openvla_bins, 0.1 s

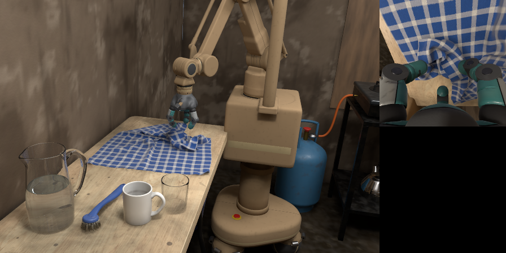R -24 -18 1423, -3 93 36, -73 -27 63, 56, tips 0 -38 119, 33 19 120, -33 19 120. Camera 592, 4 -94 -35

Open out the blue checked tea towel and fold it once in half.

132 136 130 128 128 128 108 128 128 128 128 128 128 128 128 128
